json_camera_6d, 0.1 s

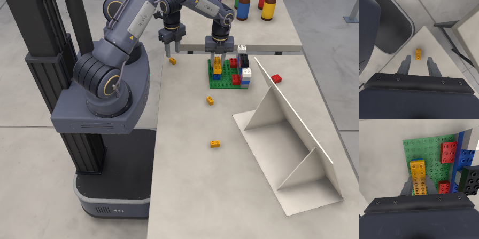R 159 -239 1277, 1 66 75, 100 2 -2, 30. L -30 -298 1330, 1 67 74, 76 -49 43, 42. Base. Camera 851, 0 -67 -75
{"right": {"position": [0.159, -0.239, 1.277], "rotation": [0.029, -0.748, 0.663, 1.000, 0.017, -0.025], "gripper": 0.030}, "left": {"position": [-0.030, -0.298, 1.330], "rotation": [-0.651, -0.559, 0.514, 0.759, -0.488, 0.430], "gripper": 0.042}, "base": [0.000, 0.000, 0.000]}

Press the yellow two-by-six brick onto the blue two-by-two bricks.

{"right": {"position": [0.159, -0.237, 1.276], "rotation": [0.029, -0.748, 0.663, 1.000, 0.017, -0.024], "gripper": 0.000}, "left": {"position": [-0.030, -0.298, 1.330], "rotation": [-0.651, -0.560, 0.513, 0.759, -0.489, 0.429], "gripper": 0.042}, "base": [0.000, 0.000, 0.000]}
